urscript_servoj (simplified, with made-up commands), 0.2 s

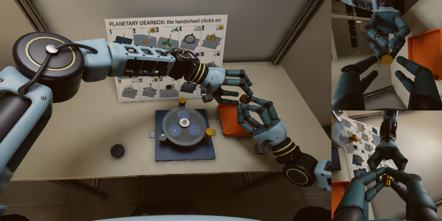R joints 58 91 -115 125 68 60 -1, 408 -250 147, 80 54 25, -8 -32 94, 0, tips 19 -8 128, 19 3 126, -19 14 130, -19 -13 131. L joints 95 -5 -121 63 19 40 74, 448 -246 153, -24 -91 -34, 9 33 -94, 39, tips 19 28 131, 19 -27 131, -19 -28 131, -19 27 131. Torso joints 700. Base. Head -1 56. Camera 125 -4 539, 56 -1 -83, -2 -100 0
right: servoj([1.0100, 1.5937, -2.0031, 2.1739, 1.1815, 1.0558, -0.0107])
right: rq_move(255)
right: set_thumb([0.019, -0.008, 0.128])
right: set_index([0.019, 0.003, 0.126])
right: set_middle([-0.019, 0.014, 0.130])
right: set_ring([-0.019, -0.013, 0.131])
left: servoj([1.6653, -0.0835, -2.1190, 1.0976, 0.3382, 0.6961, 1.2944])
left: rq_move(167)
left: set_thumb([0.019, 0.028, 0.131])
left: set_index([0.019, -0.027, 0.131])
left: set_middle([-0.019, -0.028, 0.131])
left: set_ring([-0.019, 0.027, 0.131])
set_torso([0.700])
set_base([0.000, 0.000, 0.0000])
set_head([-0.0223, 0.9697])

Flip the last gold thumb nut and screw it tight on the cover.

right: rq_move(240)
right: set_thumb([0.019, -0.014, 0.130])
right: set_index([0.019, 0.011, 0.129])
right: set_middle([-0.019, 0.011, 0.129])
right: set_ring([-0.019, -0.009, 0.130])
left: servoj([1.6657, -0.0829, -2.1192, 1.0985, 0.3387, 0.6960, 1.2938])
left: set_index([0.019, -0.028, 0.130])
set_base([0.000, 0.000, -0.0003])
